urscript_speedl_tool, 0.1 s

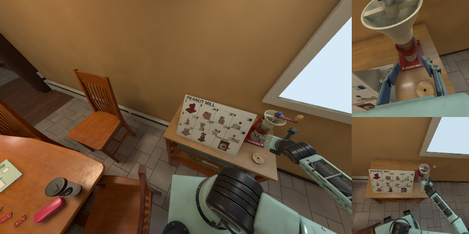R 533 634 336, 26 74 62, 92 0 -39, 72. Base. Head 5 52. Camera 764, 0 79 62, 100 0 0

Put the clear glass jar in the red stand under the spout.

speedl(in_tool([0.001, 0.004, -0.032, 0.00, 0.00, 0.00]), a=5)
rq_move(122)
set_base([0.000, 0.000, 0.00])
set_head([0.00, 0.00])
